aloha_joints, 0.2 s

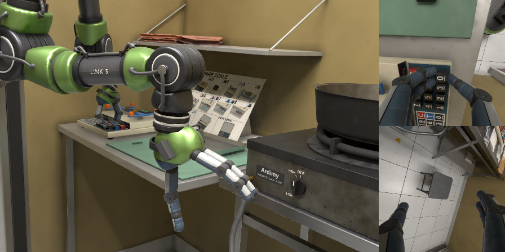R joints 35 -21 117 0 -100 0, 334 -397 150, 48 -34 -81, 66 -47 59, 126, tips 0 -75 146, 12 74 147, -12 74 147. L joints 75 10 73 -27 -106 -49, 141 629 63, 8 4 -100, -88 -46 -9, 19, tips 0 17 145, 12 -19 147, -12 -18 147. Torso joints 843. Base. Camera 185 -1006 423, 17 96 -21, 99 -16 5
[1.311, 0.179, 1.269, -0.464, -1.857, -0.864, 0.15, 0.000, 0.017, 0.145, 0.012, -0.019, 0.147, -0.012, -0.018, 0.147, 0.619, -0.367, 2.035, 0.004, -1.747, -0.004, 1.00, 0.000, -0.075, 0.146, 0.012, 0.074, 0.147, -0.012, 0.074, 0.147, 0.843, 0.000, 0.000, 0.000]

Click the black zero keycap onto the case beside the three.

[1.312, 0.179, 1.269, -0.463, -1.857, -0.864, 0.18, 0.000, 0.019, 0.145, 0.012, -0.021, 0.147, -0.012, -0.021, 0.147, 0.619, -0.367, 2.035, 0.004, -1.747, -0.004, 1.00, 0.000, -0.075, 0.146, 0.012, 0.074, 0.147, -0.012, 0.074, 0.147, 0.843, 0.000, 0.000, 0.000]
